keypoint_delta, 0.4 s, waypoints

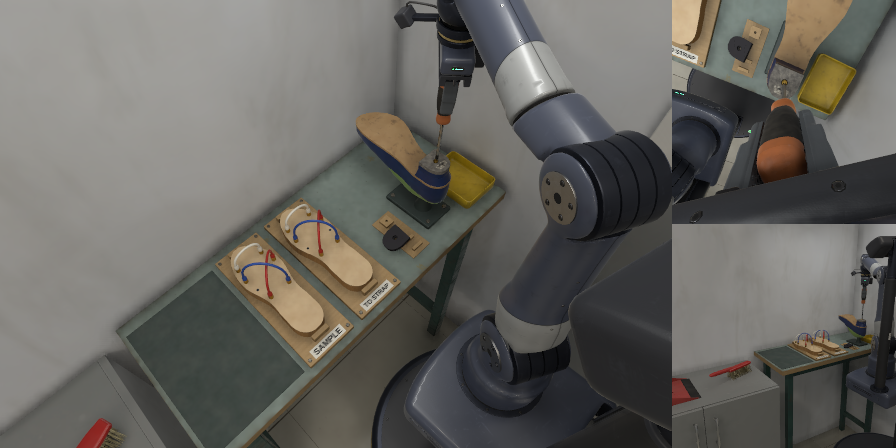R 152 550 615, -1 100 1, 12 -1 99, 29. Base. Camera 884, -6 83 55, 100 7 0

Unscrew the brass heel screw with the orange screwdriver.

R501500502491500534508501464
